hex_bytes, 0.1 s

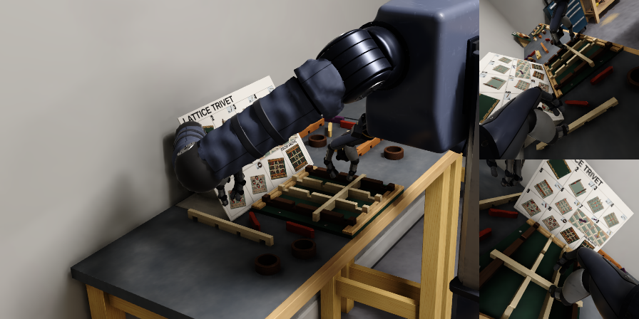R 225 780 1687, -2 100 1, -79 -2 61, 30, tips 15 24 124, 24 69 125, 6 69 125, -10 40 66, -21 39 60. L -68 768 1558, 0 100 0, -63 0 -78, 23, tips 15 -28 124, 24 -65 125, 7 -66 125, -10 -40 66, -21 -39 59. Base. Camera 866, -2 39 92, 100 6 0

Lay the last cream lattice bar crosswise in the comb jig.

73F83A7E5800800800B1F8008008008008008008008008008008008008008008007F47FF845800800800C3B800800800800800800800800800800800800800800800800800800
